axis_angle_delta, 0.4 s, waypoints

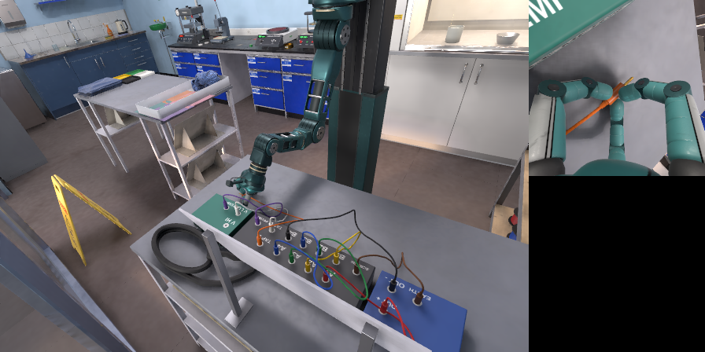R 543 -37 833, 11 -50 -86, -75 -60 26, 11, tips 0 -15 136, 10 6 135, -12 7 136. Base. Camera 939 643 1503, -47 -64 -60, -74 66 -12

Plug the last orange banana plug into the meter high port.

position: 0.0 -0.1 2.2; gripper: 0.7; thumb: 0.0 0.2 -0.1; index: -0.1 -0.1 0.0; middle: 0.2 -0.1 -0.2
